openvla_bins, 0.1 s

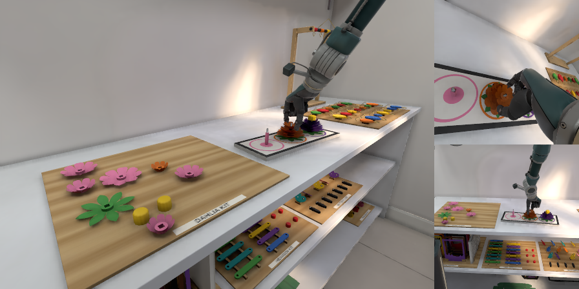R 248 -68 745, -5 95 31, -20 -31 93, 29, tips 15 17 124, 15 78 125, 6 44 69, -10 41 61, -22 40 55. Base. Camera 261, -2 -94 -35

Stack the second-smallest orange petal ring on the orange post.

128 128 128 128 128 128 87 128 126 128 128 128 128 128 128 128 128 128 128 128 128 128 128 128 128
